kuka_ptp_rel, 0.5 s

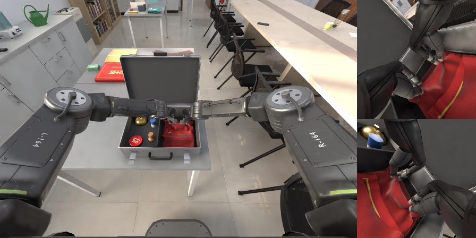R joints 84 17 -124 73 51 -30 69, 613 -44 826, 0 0 -100, 93 37 0, 0, tips 13 31 106, 22 40 105, 7 42 107, -8 36 47, -18 35 43. L joints 84 16 -122 72 53 -30 66, 616 39 828, 0 0 -100, -92 38 0, 1, tips 12 -29 105, 18 -43 106, 3 -42 105, -8 -36 47, -18 -35 43. Torso joints 757. Base. Head 0 50. Camera 133 0 1423, 64 0 -77, 0 -100 0

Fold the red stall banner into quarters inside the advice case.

R: PTP_REL {A1 5.52, A2 4.43, A3 0.84, A4 11.90, A5 -1.80, A6 -5.67, A7 3.99}
L: PTP_REL {A1 4.95, A2 4.99, A3 1.81, A4 12.33, A5 -2.25, A6 -6.39, A7 3.75}
L: GRIP(0.0)
SET_torso({t1 -0.8})
